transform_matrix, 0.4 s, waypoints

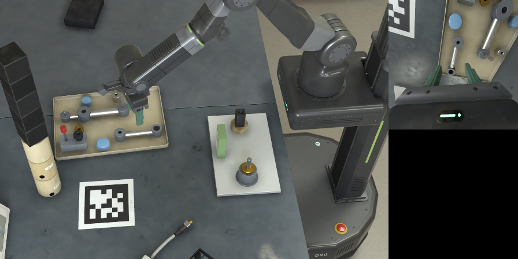R 650 91 882, 0 0 -100, 35 -94 0, 56. Base. Camera 616 1306 2353, -7 -61 -79, -99 10 1
matrix: 0.935 0.354 -0.004 0.650 0.354 -0.935 -0.002 0.091 -0.004 0.000 -1.000 0.882; gripper: 0.056
base: 0.000 0.000 0.000

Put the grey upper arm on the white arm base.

matrix: 0.928 0.373 0.001 0.780 0.373 -0.928 0.003 0.016 0.002 -0.002 -1.000 0.855
